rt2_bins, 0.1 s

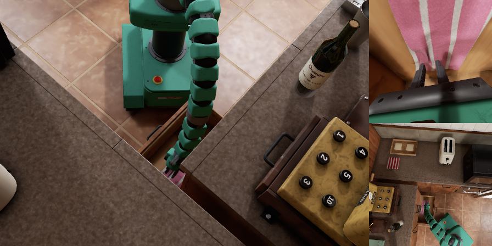R 643 -20 151, 34 -29 -90, 64 77 0, 26. Camera 1171 -200 1874, -41 14 -90, 8 99 12

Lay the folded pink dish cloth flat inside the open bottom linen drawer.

0 127 130 134 130 130 139 195
